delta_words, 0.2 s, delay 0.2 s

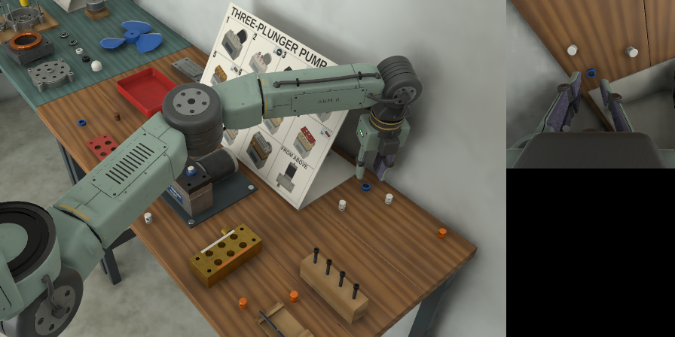R 242 766 802, -3 99 13, -98 0 -20, 32. Base. Camera 826, -1 69 72, 100 1 0

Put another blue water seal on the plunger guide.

R left 1 down 17 near 1 tipaway 0 B500500500
